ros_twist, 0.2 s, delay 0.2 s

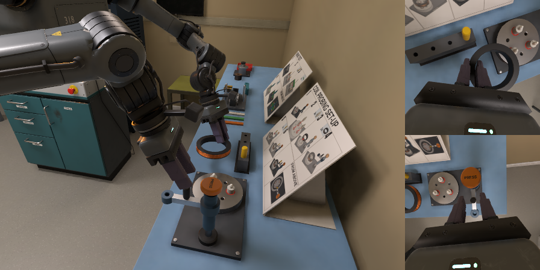R 467 -304 206, 44 5 -90, 10 -99 0, 35. L 506 22 103, 41 -23 -88, -49 -87 0, 16. Base. Camera 569 -659 532, -16 84 -52, 98 21 3

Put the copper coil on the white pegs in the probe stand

right_twist: {linear: {x: 0.000, y: 0.000, z: 0.000}, angular: {x: 0.00, y: 0.00, z: 0.00}}
right_gripper: {position: 0.035}
left_twist: {linear: {x: 0.078, y: -0.220, z: -0.001}, angular: {x: -0.01, y: -0.01, z: -0.31}}
left_gripper: {position: 0.000}
cmd_vel: {linear: {x: 0.000, y: 0.000}, angular: {z: 0.00}}
